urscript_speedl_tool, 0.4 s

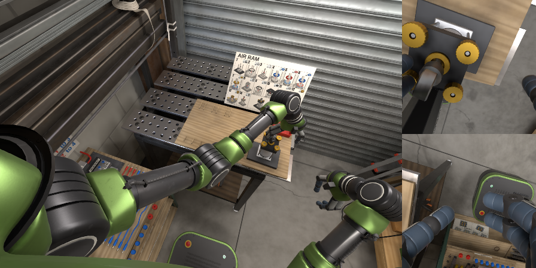R 426 673 183, 0 100 0, 6 0 -100, 29, tips 0 -24 145, 12 22 146, -12 22 147. L 354 683 429, 0 100 0, 99 0 -16, 110, tips 0 64 145, 12 -63 147, -12 -63 146. Base. Camera 859, 0 83 56, 100 0 0

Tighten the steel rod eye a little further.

speedl(in_tool([-0.001, 0.000, 0.000, 0.00, 0.00, 0.00]), a=5) # right
rq_move(197) # right
set_thumb([0.000, 0.000, 0.000]) # right
set_index([0.000, 0.000, 0.000]) # right
set_middle([0.000, 0.000, 0.000]) # right
speedl(in_tool([0.000, -0.060, -0.026, 0.01, 0.00, 0.53]), a=5) # left
rq_move(33) # left
set_thumb([0.000, 0.000, 0.000]) # left
set_index([0.000, 0.000, 0.000]) # left
set_middle([0.000, 0.000, 0.000]) # left
set_base([0.000, 0.000, 0.000])
